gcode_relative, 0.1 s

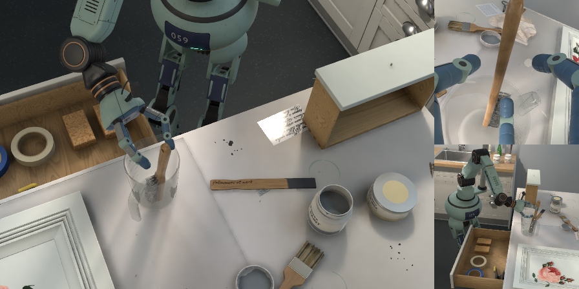R 631 147 342, 48 80 -37, 78 -58 -24, 64, tips 0 -40 147, 35 20 147, -34 20 147. Camera 1131 415 1290, -51 -14 -85, -34 94 5

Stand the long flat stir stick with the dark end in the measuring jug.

G91 G1 X-6.0 Y-10.1 Z10.4 A0.0 B0.0 C0.0 S66.3
